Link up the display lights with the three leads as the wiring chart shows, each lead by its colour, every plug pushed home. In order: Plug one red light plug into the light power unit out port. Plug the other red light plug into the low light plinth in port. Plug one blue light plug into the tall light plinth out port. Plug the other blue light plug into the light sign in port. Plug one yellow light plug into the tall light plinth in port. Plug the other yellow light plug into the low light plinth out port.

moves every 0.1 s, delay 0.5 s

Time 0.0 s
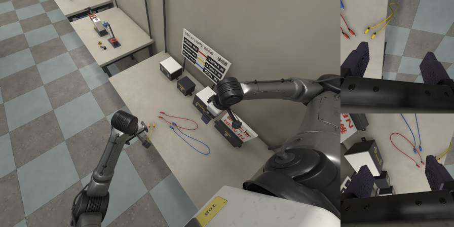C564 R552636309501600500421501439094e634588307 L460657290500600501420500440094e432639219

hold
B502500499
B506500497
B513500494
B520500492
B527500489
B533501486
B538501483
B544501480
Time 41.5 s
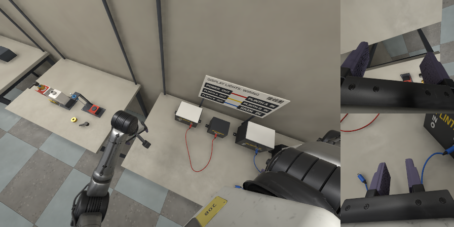C565 R627698246430550551559500581031e646609268 L457656291500600501420500440094e429638221

R495506481500486500500
R496504489499492500500
R498502495
R500500499500499500500
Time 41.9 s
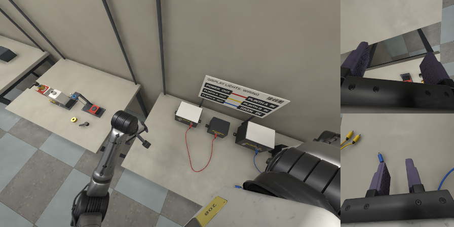C564 R623701235416550521524499597031e645612269 L457656291500600501420500440094e429638221

hold
R500500500
hold
R498501500
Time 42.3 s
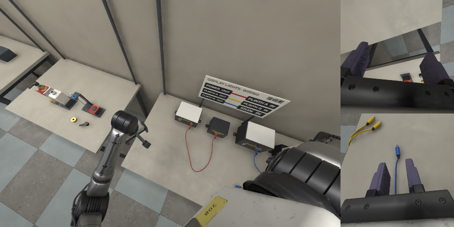C565 R621703229414550509510500600031e644613269 L457656291500600501420500440094e429638221

R489502501
R479503502
R473506504
R472509505
R473514504
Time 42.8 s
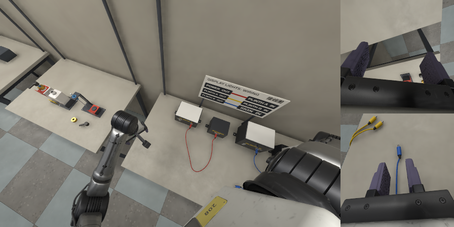C564 R621703229414550509510500600031e644613269 L457656291500600501420500440094e429638221

R475518503
R480522502
R486524501
R492520501
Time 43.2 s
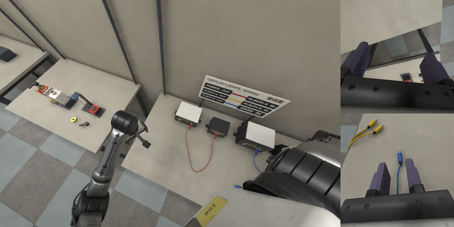C564 R613705230414550509510500600031e643614271 L457656291500600501420500440094e429638221

R496514500
R499507500500500499500
R500503500
hold
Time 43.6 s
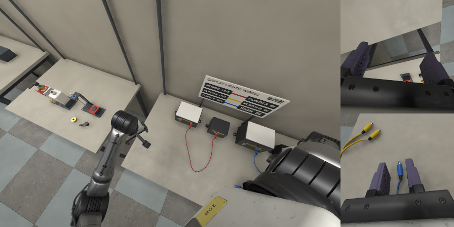C564 R603714231413549509510500600031e639621269 L457656291500600501420500440094e429638221

hold
R500503500500500499469
hold
hold
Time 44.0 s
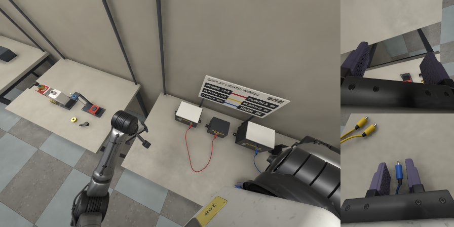C564 R602717231414550509510500600031e638623267 L457656292500600501420500440094e429638221

hold
hold
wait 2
R499503501
R500500501
